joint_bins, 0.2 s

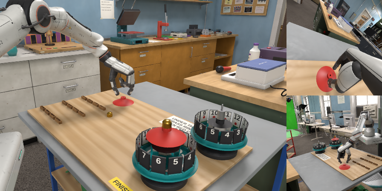R joints -57 60 52 -61 70 68, 594 599 71, 2 -1 -100, 98 -20 2, 23, tips 21 36 176, 21 97 178, 9 62 105, -14 57 94, -31 55 85. Torso joints 518. Base. Camera 335 -515 465, 29 89 -34, 95 -31 2

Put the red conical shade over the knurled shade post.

128 128 129 128 127 129 42 128 128 128 128 128 128 128 128 128 128 128 128 128 128 128 128 128 128 128
